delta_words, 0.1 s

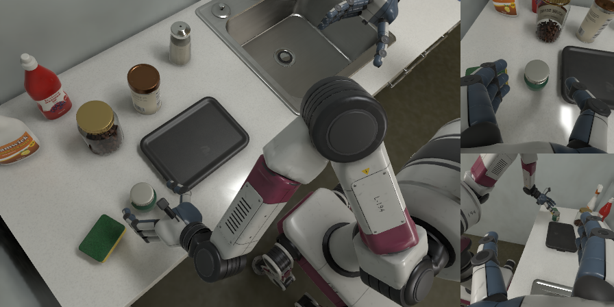R 361 554 535, -60 18 -78, -80 -12 59, 126, tips 0 -75 145, 23 74 147, 0 74 147, -23 74 147. L -63 755 195, -59 58 57, 69 -1 72, 93, tips 0 56 145, 23 -55 147, 0 -55 147, -23 -55 147. Camera 863, 13 91 39, 99 -15 0

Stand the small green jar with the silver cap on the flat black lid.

R right 0 L left 11 down 29 away 13 tipaway 0 close 1t500498500i500500499m500500499r500500499
